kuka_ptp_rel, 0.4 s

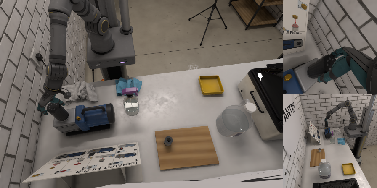R joints 36 22 20 104 -53 42 85, 489 -220 231, 0 2 -100, 38 -92 -2, 68, tips 13 -1 105, 18 79 105, 3 79 105. Torso joints 594. Base. Camera 879 139 923, -51 6 -86, 14 99 -2

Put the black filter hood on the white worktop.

PTP_REL {A1 -8.32, A2 17.02, A3 -4.14, A4 -27.11, A5 10.63, A6 34.64, A7 28.01}
GRIP(65.7)
SET_index({index_x 0.0, index_y -3.8, index_z 0.1})
SET_middle({middle_x 0.0, middle_y -3.2, middle_z 0.0})
